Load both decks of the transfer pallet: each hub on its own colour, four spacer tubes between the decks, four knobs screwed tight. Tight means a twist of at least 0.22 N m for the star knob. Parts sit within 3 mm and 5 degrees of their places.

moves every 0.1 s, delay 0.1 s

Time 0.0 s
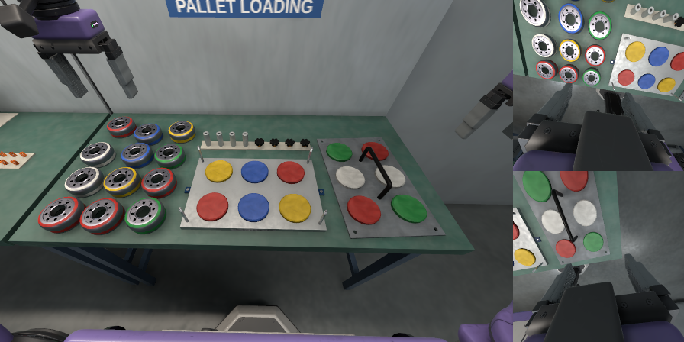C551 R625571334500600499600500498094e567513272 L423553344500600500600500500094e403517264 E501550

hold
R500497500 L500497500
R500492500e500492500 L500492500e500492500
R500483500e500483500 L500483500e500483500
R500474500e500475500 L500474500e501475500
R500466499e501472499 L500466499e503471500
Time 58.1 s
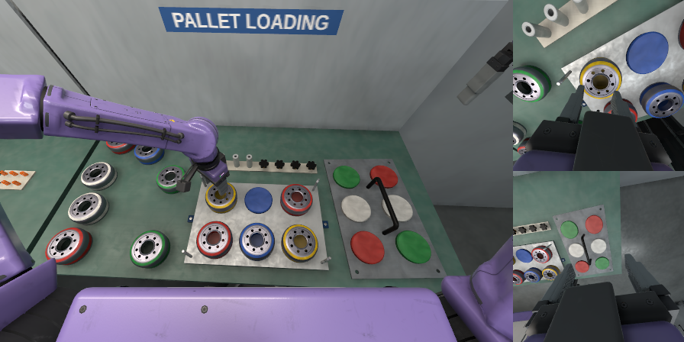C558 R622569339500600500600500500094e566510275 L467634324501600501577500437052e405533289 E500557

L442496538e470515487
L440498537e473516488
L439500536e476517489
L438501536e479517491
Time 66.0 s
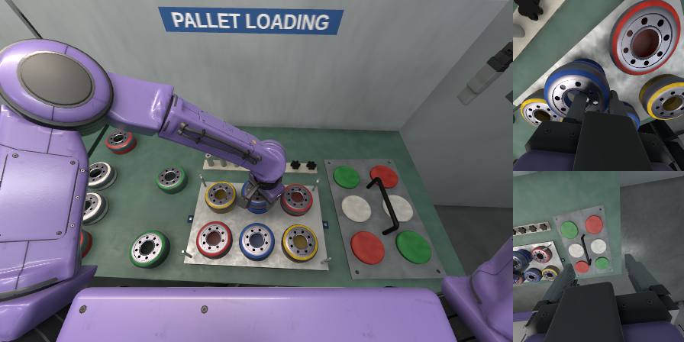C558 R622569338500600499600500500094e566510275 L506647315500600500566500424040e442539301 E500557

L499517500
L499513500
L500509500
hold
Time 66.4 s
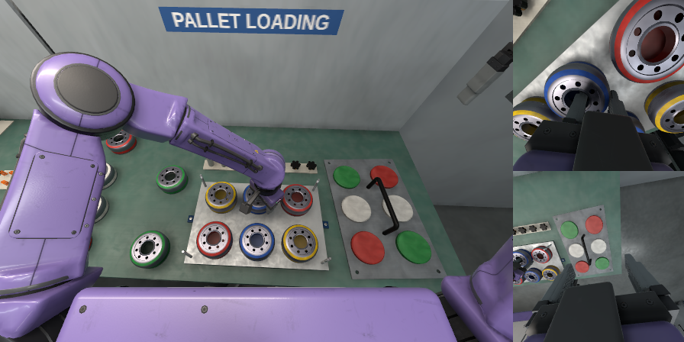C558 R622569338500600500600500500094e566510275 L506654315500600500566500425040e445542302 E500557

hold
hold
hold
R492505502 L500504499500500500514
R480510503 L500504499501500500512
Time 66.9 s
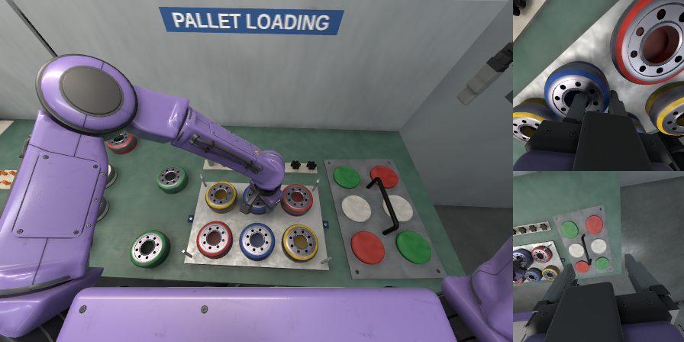C558 R623569339500600500600500500094e566510275 L506655315500600500566500425040e446543303 E500557

R463518507 Le500502501
R448525509 L500501500
R437530512500501500500 L499492500
R433532512500501500460e456505499 L498481500
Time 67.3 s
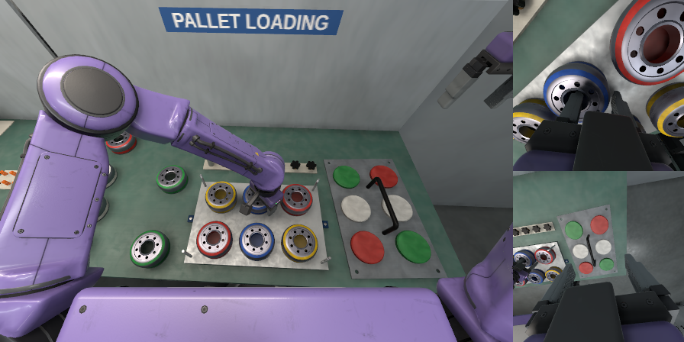C558 R613574340500600500600500500094e559510275 L506655315500600501566501425052e445543303 E500557

R432533510500501500460e462504496 L494467500
R433532507500501500460e474500492 L488459501500497500500
R433532507500501501482e487496489 L474457505499493500500
R433531508e496495490 L460459511499489500500
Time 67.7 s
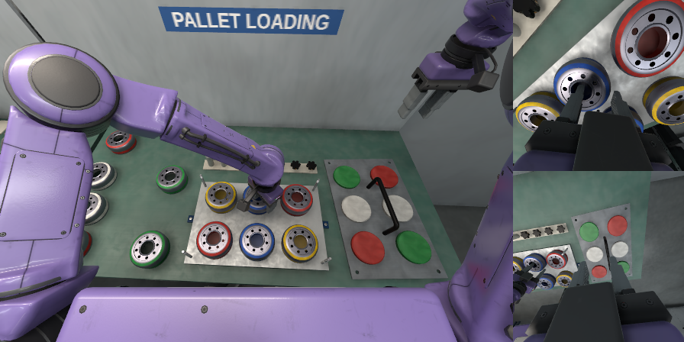C558 R591584344501600500600499499039e547511273 L505647315500600501566500425052e441538300 E500557

R433533510e501496495 L446466517499485500500
R432534511e504499500 L437474520500483500500
R432532510500500500500e506501504 L432480522500482501500
R433531508e506503507 L430484522499482501500
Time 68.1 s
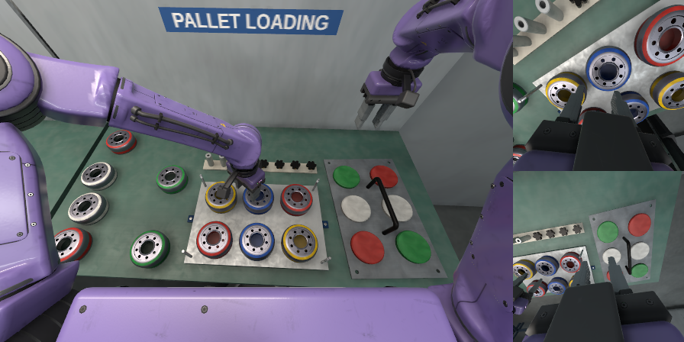C558 R570595347501600499600499498036e546510272 L490635319501600501576500435052e426530295 E500557

R434532507e506506512 L430486522499481501500
R434534508e501510517 L430488523499481501500
R432535509500501501500e498515521 L431489523500481500500
R431533510e494518524 L431490524500481500500
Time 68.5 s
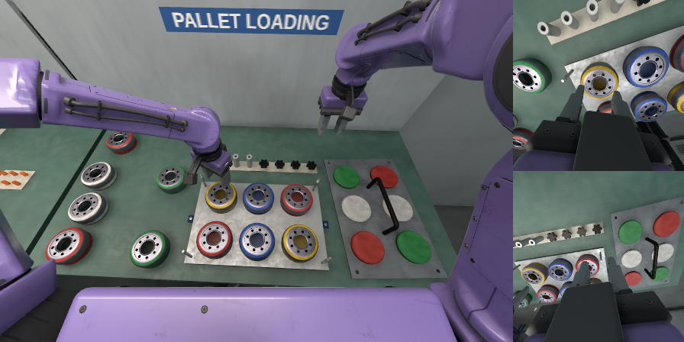C558 R548606350501600499600499498036e547512275 L467630327501600500588500452052e409528287 E500557

R430532510e491522525 L430490524500481501500
R431531511e490526527 L428490524500481501500
R434533510e491530529 L427490524500481501500
R436535510e492535531 L428490523500482501500
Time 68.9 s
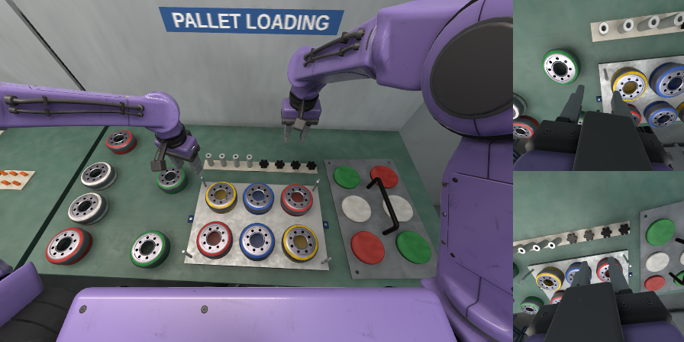C558 R526617353501600499600499497036e544518283 L445626334501600501596499471052e396530279 E500557

R438538510501501501500e491540532 L436492521499484501500
R441540510e490545531 L446493517499486501500
R448539509e490546527 L460494513500489501500
R458536507e491544523 L472495510500492501500
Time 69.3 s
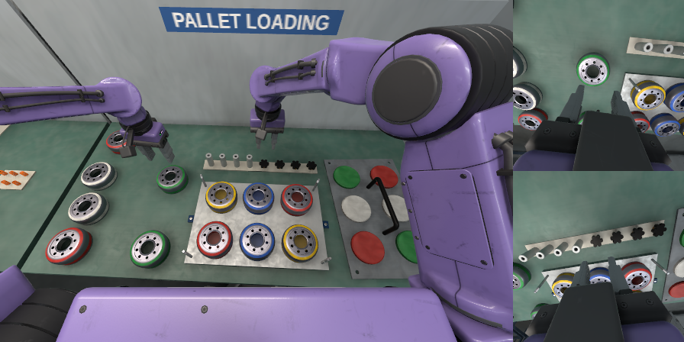C558 R505628356501600499600499496036e541531293 L424623341501600500599499489052e388533273 E500557

R472529505e496535518 L484498505500495501500
R485523503e501526513 L492499502
R495515502e503515508
Re502507504
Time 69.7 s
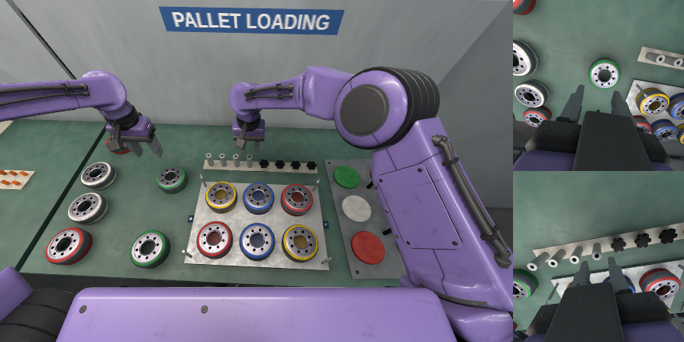C558 R494639358500600499600500496036e539543300 L417622343500600500600500497052e387534272 E500557

L500499500
hold
hold
hold
R500505501
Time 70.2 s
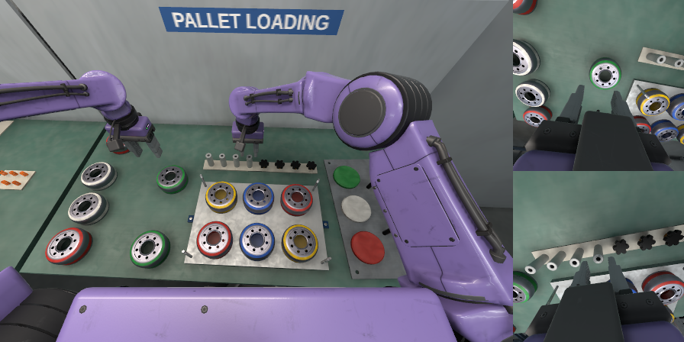C558 R494641358500600499600500496036e540545301 L416622343500600500600500497052e387534272 E500557

R500510502
R500515502
R499518502
R499518502
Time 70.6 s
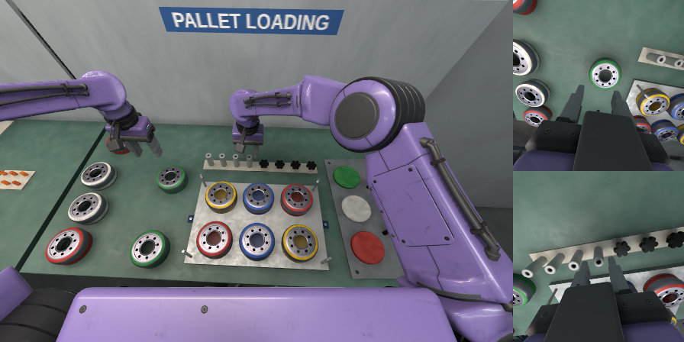C558 R493644359500600499600500496036e539547301 L416622343500600500600500497052e387534272 E500557

R499518502e500516506
R499515501e503513505
R500511500e504510505
R500506500e503506503
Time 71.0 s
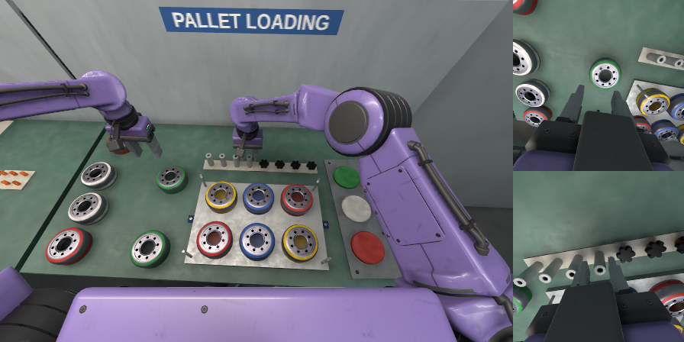C558 R493649359500600499600500496036e539552303 L416622343500600500600500497052e387534272 E500557

hold
hold
R500500500500500500473
hold
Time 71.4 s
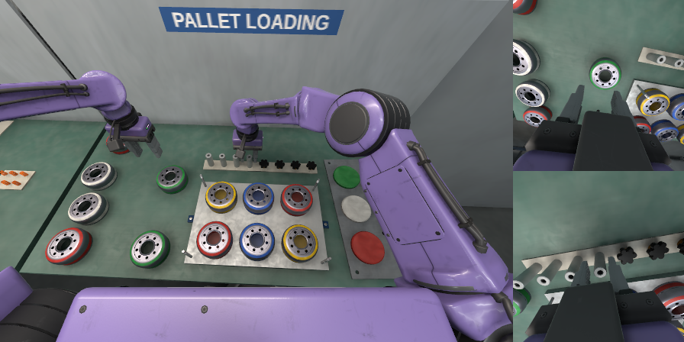C558 R493650359500600499600500496033e540553303 L416622343500600500600500497052e387534272 E500557

hold
hold
R500499500
R500493500
R501485500
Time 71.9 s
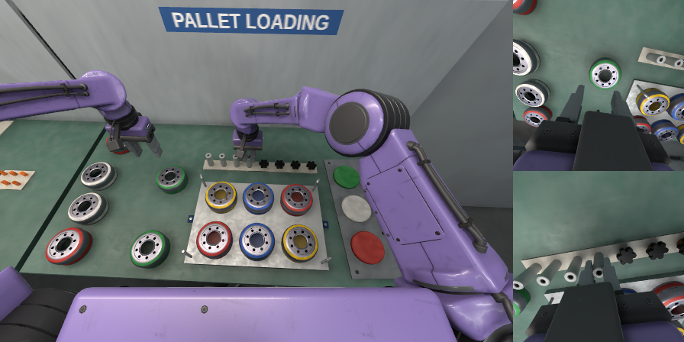C558 R493651359500600499600500496019e540553303 L416622343500600500600500497052e387534272 E500557

R501475500
R501470500
R500469500
R500473500
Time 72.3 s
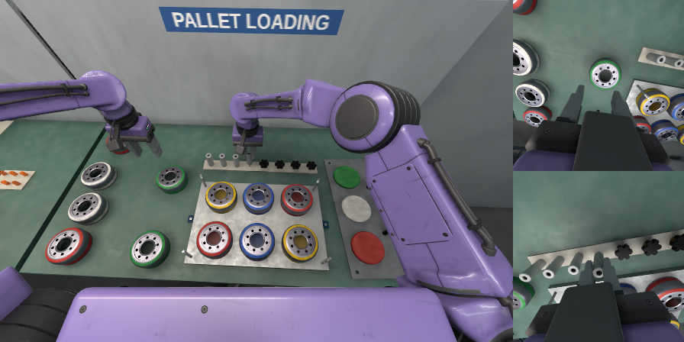C558 R493644359500600500600500496019e541549302 L416622343500600500600500497052e387534272 E500557

R500481500
hold
hold
hold
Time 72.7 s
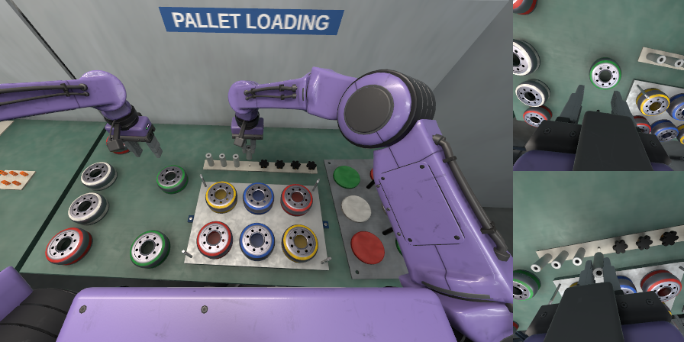C558 R493637359500600499600500496019e542545301 L416622343500600500600500497052e387534272 E500557

hold
R508497496500502500500 L509502504
R517493491500503500500 L519506509500500500484
R533486484500506500500 L535511515
R546481478500508500500e535461486 L548514520e530501535
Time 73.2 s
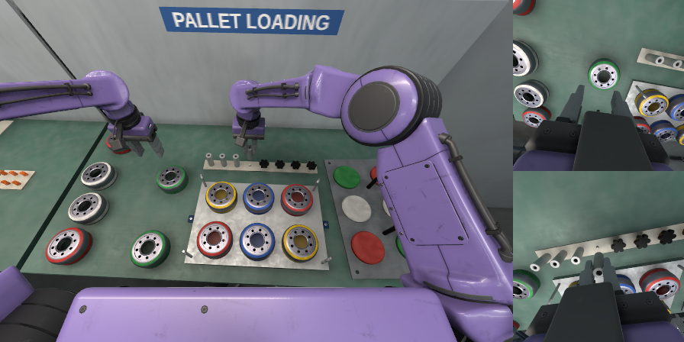C558 R495636358500600500600500495019e543543301 L419623344500600500600500497052e389533274 E500557

R554478474500510500500e540457481 L558517523e537504539
R556477472499510500500e542459478 L562518524e541508540
R557476471499510499500e541462474 L562521524e544511539
R558476470499510499500 L558523524e544514536
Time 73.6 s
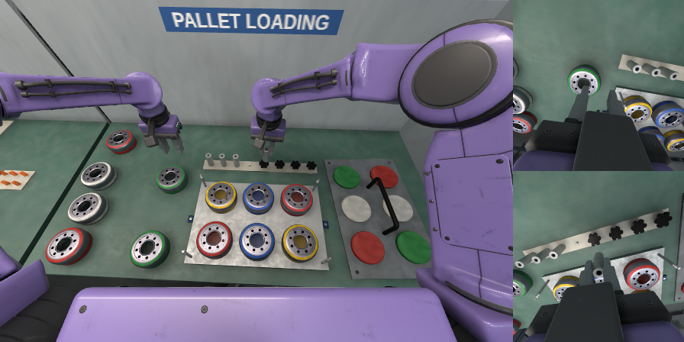C558 R510630351500600500599500485019e554529295 L434628351499600500600501497036e400534285 E500557

R559477469499511499500 L550525522e539518531
R560478468499511500500 L539525519
R560480469499511500500 L525524513
R557483470499510500500 L513520507
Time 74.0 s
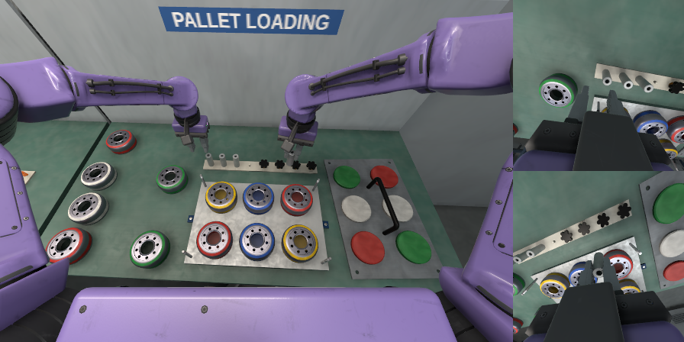C558 R530622341500600500596500473019e568518285 L451635359499600499600501497036e413539296 E500557

R549489474499508499500 L505513503
R539496479499507499500 L501507501
R526504486
R515510492
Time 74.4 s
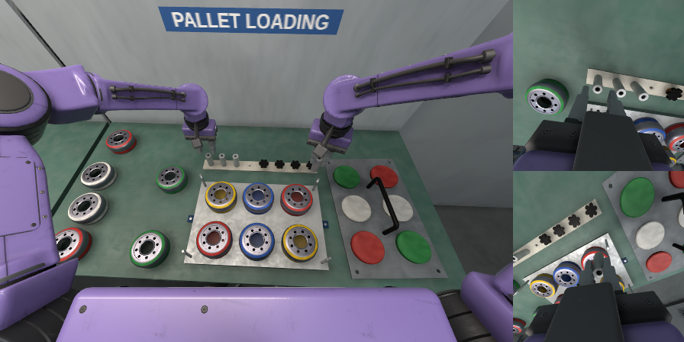C558 R546618333500600500593500464019e578512274 L455641361500600500600500497036e416543300 E500557

R507509496
R503506499500501500500
hold
hold
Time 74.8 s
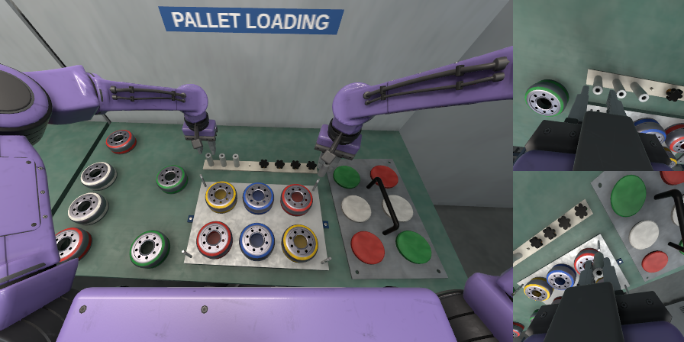C558 R550621331500600499592500462019e580512273 L455641361500600500600500497036e416543299 E500557

hold
L500505498
L500511497
L500516496
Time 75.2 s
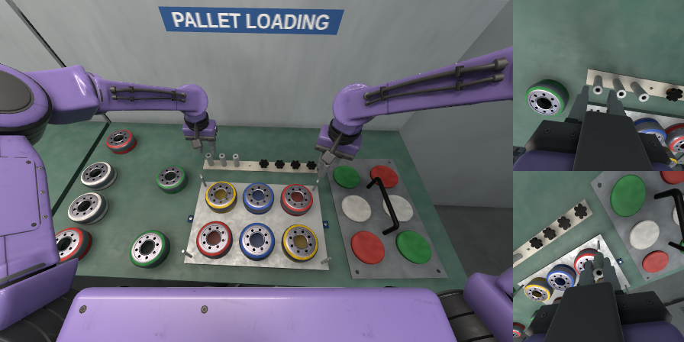C558 R550621331500600499592500461019e580512273 L455641361500600500600500497036e416543299 E500557

L500517497
L499517497
L499516498
L499513499
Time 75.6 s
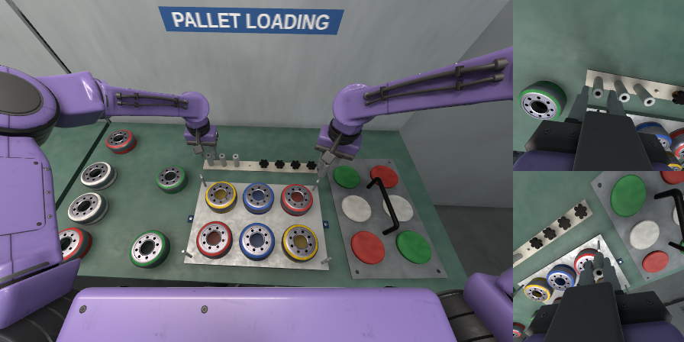C558 R550621331500600499592500461019e580512273 L455646360500600500600500497036e417545300 E500557

L500510500
L500506500
hold
hold
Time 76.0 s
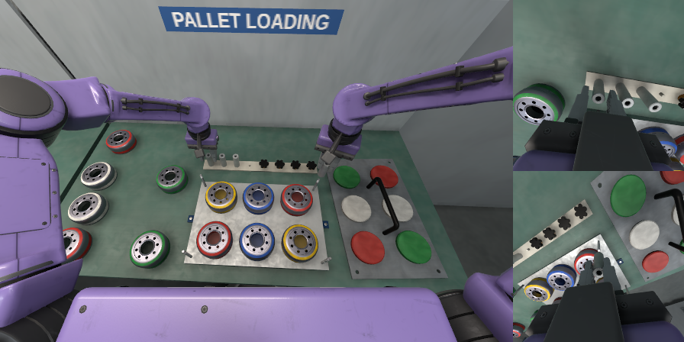C558 R550621331500600499592500461019e580512273 L454650359500600500600500497036e418546301 E500557

L500500500500500500473
hold
hold
hold
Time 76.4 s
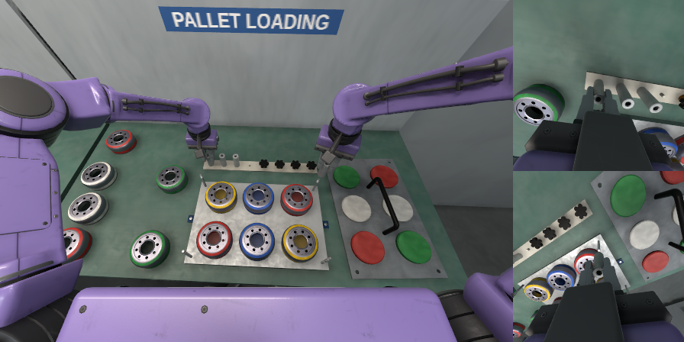C558 R550621331500600499592500461019e580512273 L454650359500600500600500497020e418547302 E500557

L500498500
L499493499
L499485499
L499476499e492489493
L499470499
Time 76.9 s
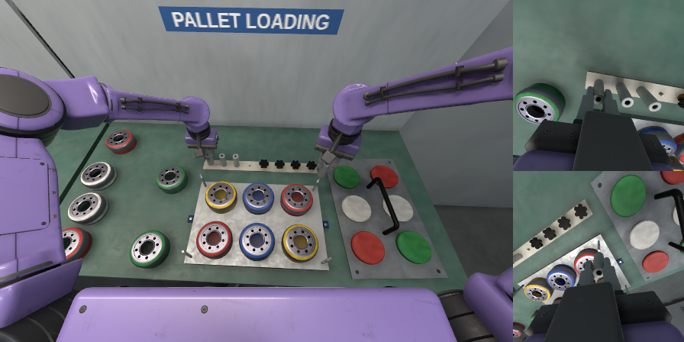C558 R550621331500600499592500461019e580512273 L454649359500600500600500497020e417545301 E500557

L499469500
L499472501
L500481501
hold
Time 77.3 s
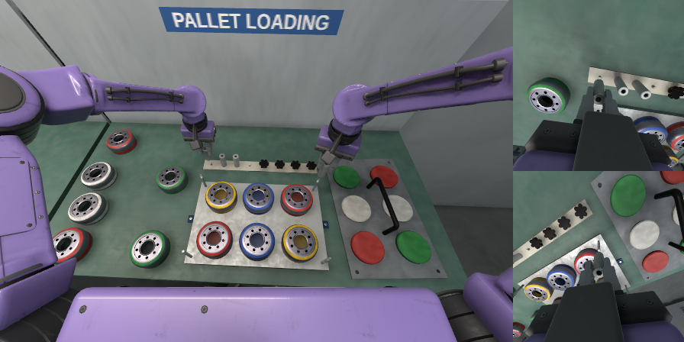C558 R550621331500600499592500461019e580512274 L454639359500600501600500497020e415541298 E500557

hold
hold
hold
L500493492500497500500
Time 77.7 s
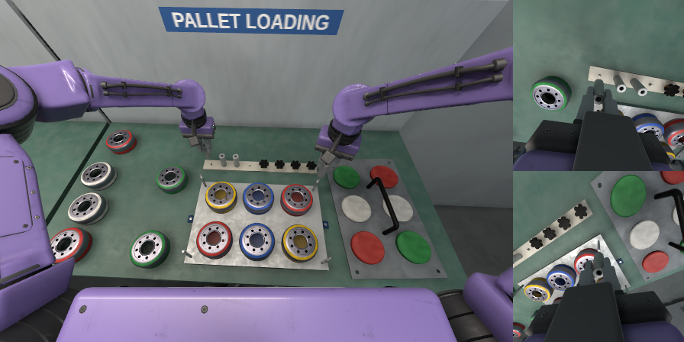C558 R550621331500600499592500461019e580512273 L454637359500600500600500497020e415540298 E500557

L500485484500493500500
L500473471500488500500
L498464461500484500500
L497459456500482500500e486462464
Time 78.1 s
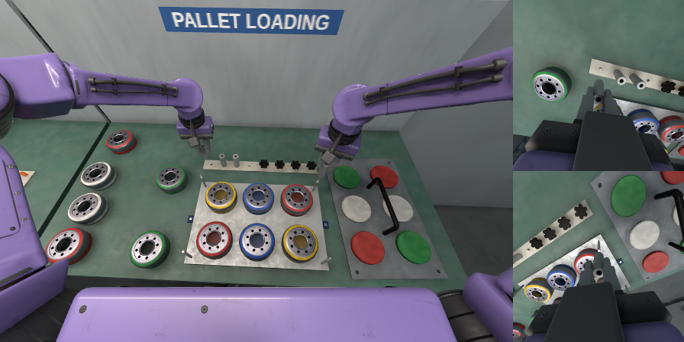C558 R550621331500600499592500461019e580512273 L454632354500600501600500505020e414536294 E500557

L497460456499483500500e486465463
L498467460499485500500e489472467
L498477465499487500500e492478472
L498490473499490500500
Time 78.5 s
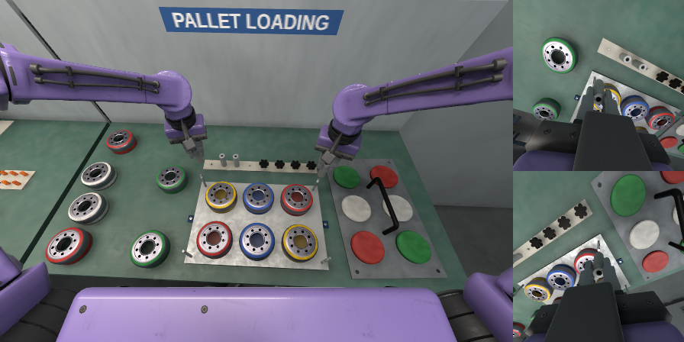C558 R550621331500600499592500461019e580512274 L453620340500600501597500523020e410524283 E500557

L498501480499493500500
L499507488499496500500
L499510494
hold
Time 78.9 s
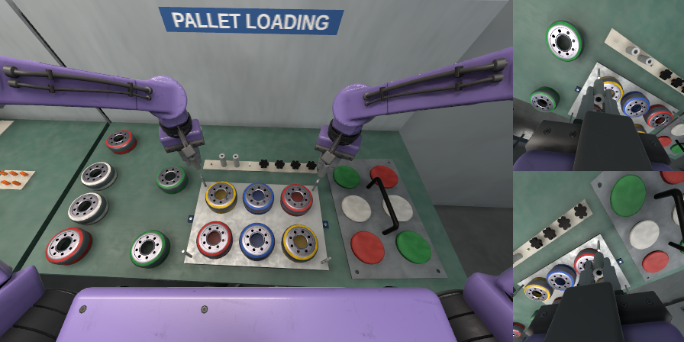C558 R550621331500600499592500461019e580512274 L453619334500600500595500531020e408520278 E500557

L500504499
hold
hold
hold
L500500500
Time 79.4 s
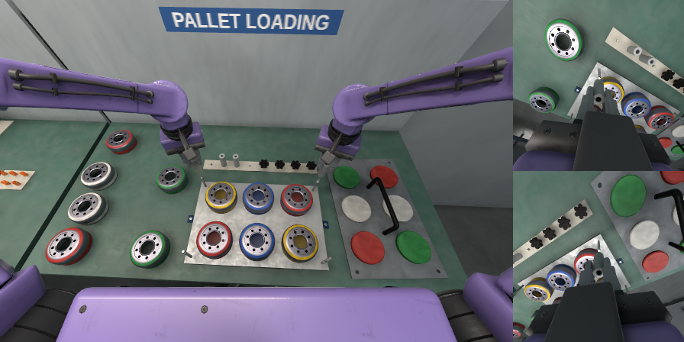C558 R550621331500600499592500461019e580512273 L452621334500600500595500531020e408520279 E500557

R500502500 L500502500
R500505500 L500507501
R500510500 L501511501
R501513501 L502515500
R501516501e500507510 L502516500
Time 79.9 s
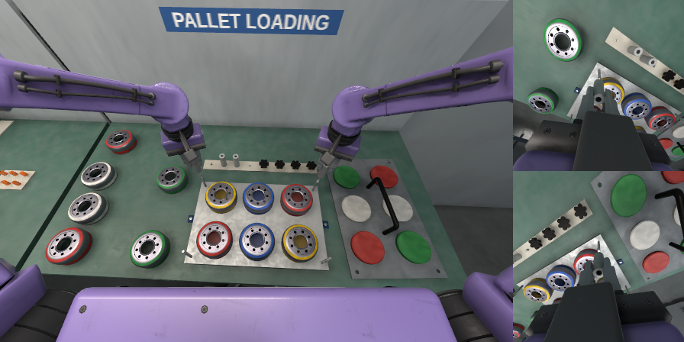C558 R550622331500600499592500461019e579512274 L453623334500600500595500531020e409521280 E500557

R502516501 L501517500
R501516500 L500516500
R500514500 L500515500
R500511500 L500512500
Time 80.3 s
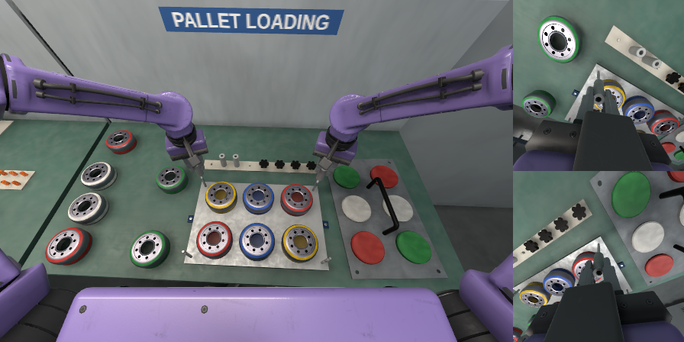C558 R551628331500600499592500461019e579515277 L453628334500600500595500531020e410522282 E500557

R500508500 L500509500
R500505501 L501506500
L501503500
hold
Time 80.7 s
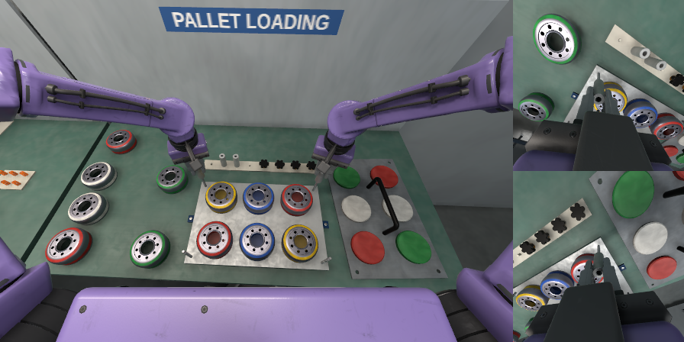C558 R551631331500600499592500461019e579516279 L453631334500600500595500531020e411524284 E500557

hold
R500508500 L501509500e499505505
R501518499 L501518500e501509509
R501528499 L501527501e503513514
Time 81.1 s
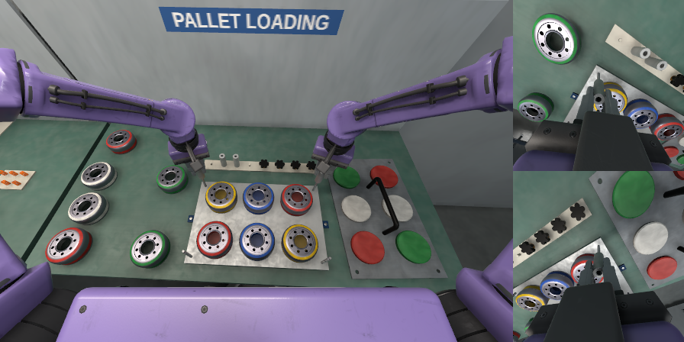C558 R551631331500600499592500461019e578516280 L453632334500600500595500531020e412524285 E500557

R502533499 L500532501
R501534500 L500532501
R501532500 L500530500
R501525500 L501524500
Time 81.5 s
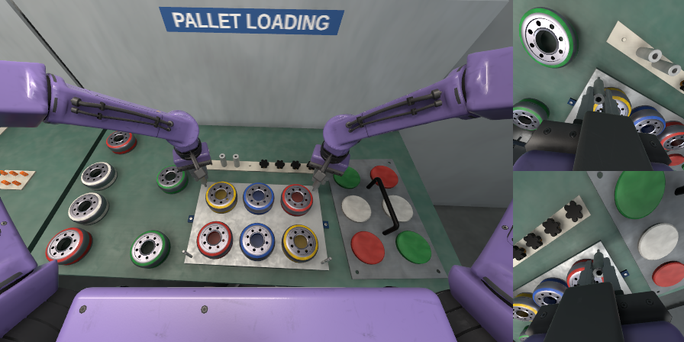C558 R551641331500600499592500461019e576520285 L453642334500600500595500531020e413528289 E500557

R500518500 L501518500
R500510500
R500505500 L501504501
hold
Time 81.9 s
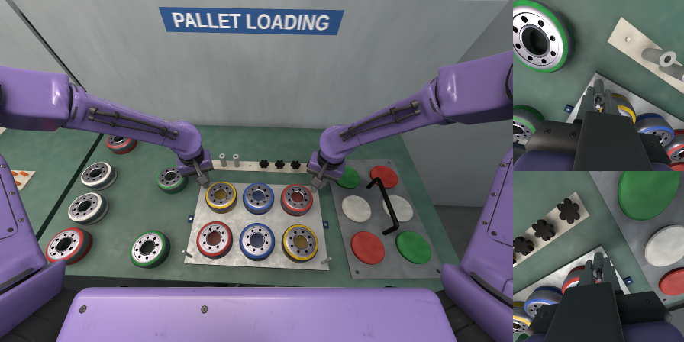C558 R551648331500600499592500461019e574524290 L453648334500600500595500531020e415531292 E500557

hold
R500502501499500500515 L501503501500500500514
R500502500499500500512 L501503501500500500512
hold
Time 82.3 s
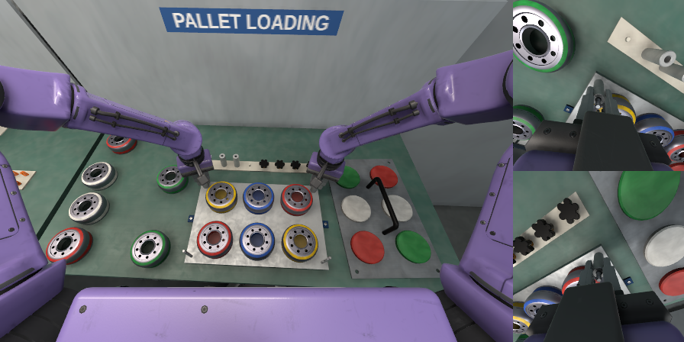C558 R551648331500600500592500461025e574524290 L453648334500600500595500531020e416531293 E500557

R500501501
hold
hold
hold
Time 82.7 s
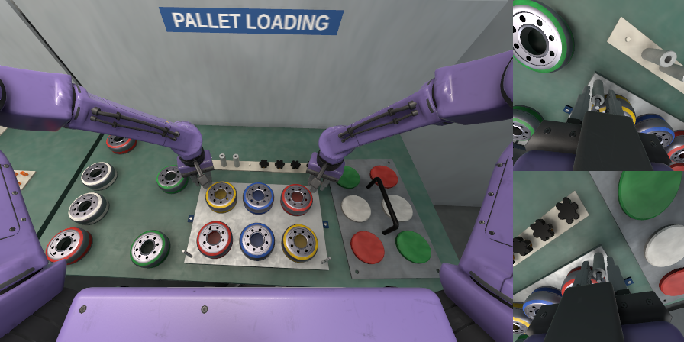C558 R551649331500600499592500461031e574524290 L453649334500600500595500531032e416531293 E500557

L500499499
R500497499 L500498499
R500489499 L500490499
R499479500e507489488 L500481500e492492490
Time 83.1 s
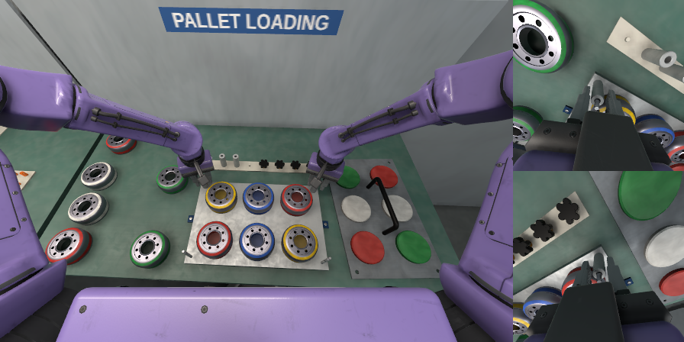C558 R551649331500600499592500461031e574524290 L453649334500600500595500531032e416531293 E500557

R497467501e509484482 L497468500e486487483
R492460503500499500500e508483480 L491459500500501500500
R479461507500497500500e499487486 L478457503500504500500
R464467513500495500504e489493496 L464461506500507500500
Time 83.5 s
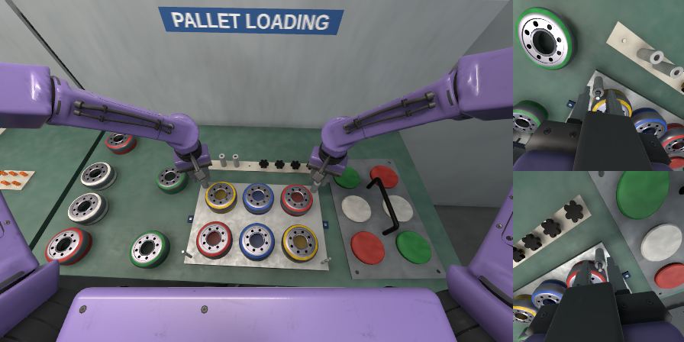C558 R550640331500600499592500462031e576520285 L452640334500600501595500531032e412528288 E500557

R451478519500493499500e478502508 L451468509499510500500
R442488524500491499500e470509516 L441475511499512500500
R437497526500490500500 L436482513499512500500
R435502527500490501500 L433487514500513500500
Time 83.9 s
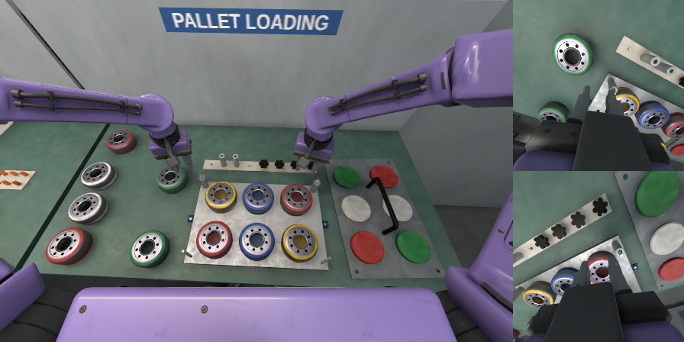C558 R537631337501600499595499468035e570519286 L439629337500600501598499522032e400526279 E500557

R433504527500490501500 L435490514500513501500
R432505527500490501500 L439491512500513501500e472518483
R431506528500490500500 L445493511499511501500e477517486
R432506529501491500500 L453494509499509501500e481515489
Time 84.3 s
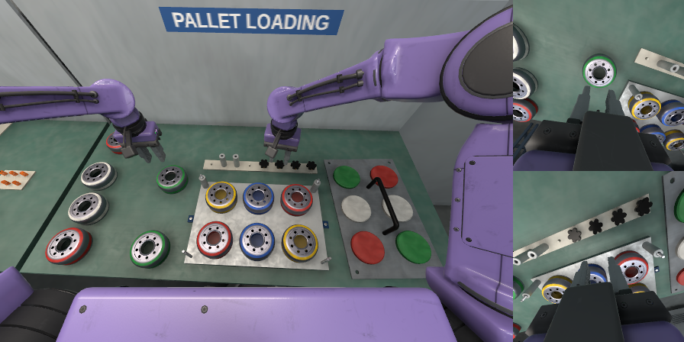C558 R515632346501600499598499479035e557527293 L419624341501600501600499508032e389531272 E500557

R435507528501491501500 L463496507500507501500
R439509525501491501500 L474497505500505501500
R447514520501492501500e465548513 L485498503
R455517516501493501500e472548510
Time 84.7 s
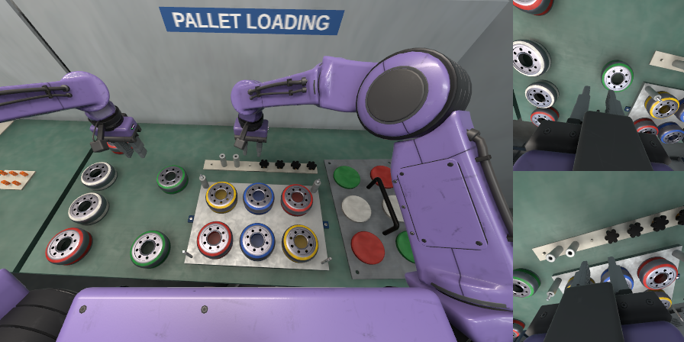C558 R494634354501600499599499489035e543540299 L406623344501600500600499499032e384536268 E500557

R470519511e483541509
R483517507e490529506
R493512504501499500500e496517503
hold
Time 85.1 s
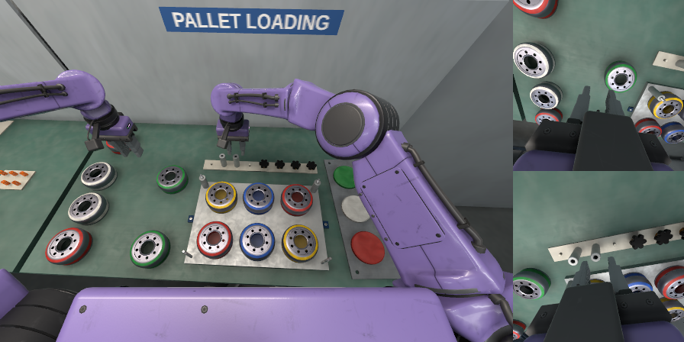C558 R482639358501600499600499495035e536553302 L404623344500600500600500498032e383536268 E500557

hold
hold
hold
R500505500
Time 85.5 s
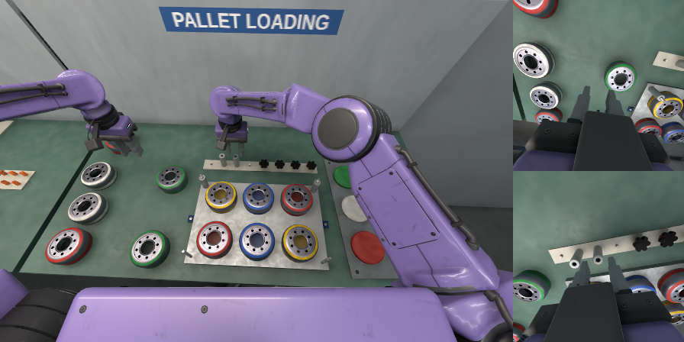C558 R481641359501600499600499495035e535555302 L404622344500600500600500498032e383536268 E500557

R499510500
R499515499
R498518499e499513502
R499518500e501515503
